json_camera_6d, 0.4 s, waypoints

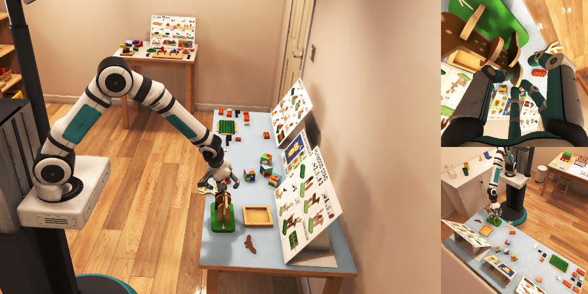R 11 147 1495, 19 61 77, 8 -79 60, 25, tips 0 -18 145, 48 -16 147, 12 18 149, -12 19 149, -48 -15 147. Base. Camera 1048, 5 -85 -52
{"arm": {"position": [0.011, 0.147, 1.495], "rotation": [-0.979, 0.049, 0.196, 0.081, -0.794, 0.602], "gripper": 0.025, "thumb": [0.000, -0.018, 0.145], "index": [0.048, -0.016, 0.147], "middle": [0.012, 0.018, 0.149], "ring": [-0.012, 0.019, 0.149], "little": [-0.048, -0.015, 0.147]}, "base": [0.000, 0.000, 0.000]}

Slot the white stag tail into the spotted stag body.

{"arm": {"position": [0.011, 0.147, 1.495], "rotation": [-0.979, 0.049, 0.196, 0.080, -0.794, 0.602], "gripper": 0.023, "thumb": [0.000, -0.009, 0.148], "index": [0.048, -0.016, 0.147], "middle": [0.014, 0.020, 0.148], "ring": [-0.015, 0.020, 0.148], "little": [-0.049, -0.016, 0.147]}, "base": [0.000, 0.000, 0.000]}
